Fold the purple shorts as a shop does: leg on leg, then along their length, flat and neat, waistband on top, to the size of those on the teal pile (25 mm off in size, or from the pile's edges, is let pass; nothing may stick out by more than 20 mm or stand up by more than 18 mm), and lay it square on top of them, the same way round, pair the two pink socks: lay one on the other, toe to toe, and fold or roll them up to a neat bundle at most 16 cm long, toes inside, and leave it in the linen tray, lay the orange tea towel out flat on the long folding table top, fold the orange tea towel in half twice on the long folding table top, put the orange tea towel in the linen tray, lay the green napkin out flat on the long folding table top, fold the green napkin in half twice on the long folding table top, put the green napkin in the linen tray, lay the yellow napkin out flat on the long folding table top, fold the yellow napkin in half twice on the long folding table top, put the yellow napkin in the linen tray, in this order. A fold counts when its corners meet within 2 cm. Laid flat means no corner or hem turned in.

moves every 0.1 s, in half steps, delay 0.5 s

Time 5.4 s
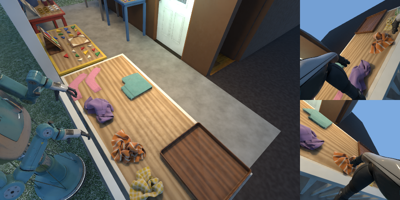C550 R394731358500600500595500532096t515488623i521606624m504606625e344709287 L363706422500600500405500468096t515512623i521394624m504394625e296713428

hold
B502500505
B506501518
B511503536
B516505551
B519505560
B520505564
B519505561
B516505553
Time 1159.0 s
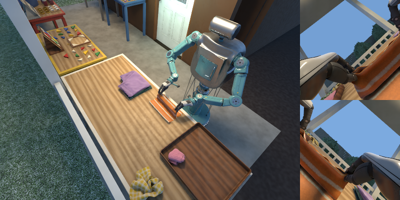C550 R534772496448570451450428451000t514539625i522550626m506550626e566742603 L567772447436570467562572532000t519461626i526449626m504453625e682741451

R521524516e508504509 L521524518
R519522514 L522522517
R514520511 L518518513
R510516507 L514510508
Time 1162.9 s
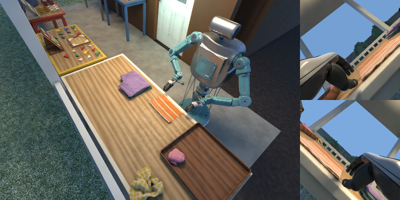C550 R549782516448570451450428451023t515528624i521565625m504565625e573744620 L592781453436570467562572532023t515472624i521434625m504435625e702740452

R482466461528490473500t500507498i500496499m500498499 L451468498518510463500t501492498i500505499m500503499
R481478456529490472500t499498501i500500501m500499501 L446480499518510463500t499504501i500498501m500500501e425456461
R479494444529490472500t500505499i500496499m500499500 L437496500518508463500
R476504432529490474500t500497501i500501501m500500501 L428506499515506464500
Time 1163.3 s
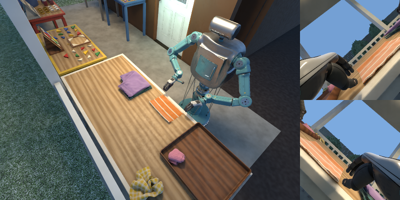C550 R547778513455578456446437445018t515531624i521563625m504564625e568740618 L589777453443577472570563534016t515468624i521437625m504436625e699737448

R475512424531490476500e469462399 L423514502515506464500
R475518424531490476500 L424518501515504464500
R476524439528492476500i500501500 L438526499515504466500
R480530457524494478500 L455534496513504470500
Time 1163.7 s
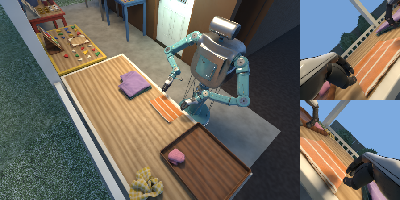C550 R544774504474592470440461430014t515533624i521561625m504563625e558733608 L578773453464592485585539535014t515467624i521438625m504437625e684729440

R487532478516496485500 L476538495508502479500
R494532491509498492500 L488534496506500489500
R498522499 L497522498
R500508500 L500508500
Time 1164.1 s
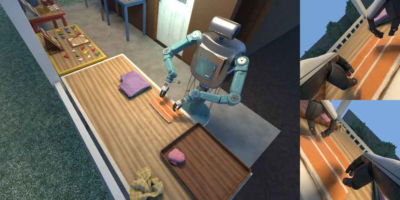C550 R539778490492599490441487420016t515532624i521562626m504563625e553726587 L564778453489599496593512534017t515469624i521437625m504437626e662723442

hold
hold
hold
R500502500
